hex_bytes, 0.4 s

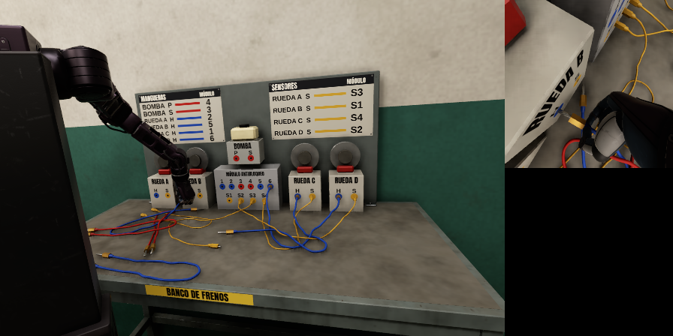R -316 372 1098, -56 73 38, 72 66 -22, 0, tips 14 30 91, 15 46 92, 5 38 53, -8 36 47, -18 35 42. Base. Camera 423, -2 22 97, 100 7 0

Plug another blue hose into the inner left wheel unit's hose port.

8277F780F800800800FFF800800800800800800800800800800800800800800800800800800
